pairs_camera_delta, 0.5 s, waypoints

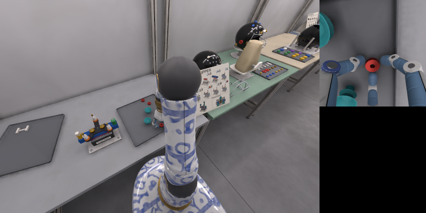R 11 116 766, 0 68 73, -9 73 -68, 35, tips 0 -25 146, 22 13 146, -22 13 146. Base. Head -30 47. Camera 657, 0 -68 -73

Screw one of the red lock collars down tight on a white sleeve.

position x=+0 y=+1 z=+1 rotation rx=-0.1 ry=-0.3 rz=-0.7 grip=-26 thumb thumb_x=+0 thumb_y=+11 thumb_z=-3 index index_x=-11 index_y=-7 index_z=-4 middle middle_x=+12 middle_y=-7 middle_z=-4 | base forward=+0 left=+0 turn_left=+0.0
